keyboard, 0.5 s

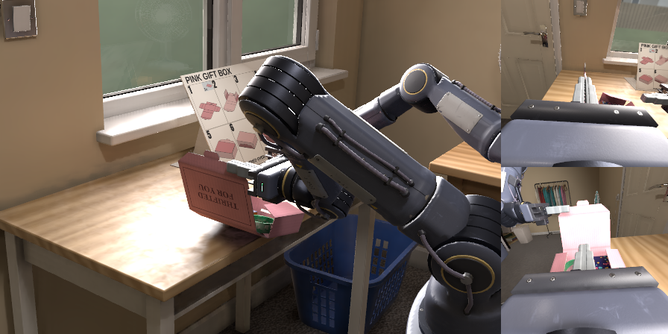R 47 477 1388, -60 0 -80, -80 0 60, 0. L -20 412 1204, -80 0 60, 60 1 80, 1. Base. Camera 609, 1 32 95, 100 -3 0

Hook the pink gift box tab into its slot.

R> z3 L> d5 f2 w5 k13 j10 z2
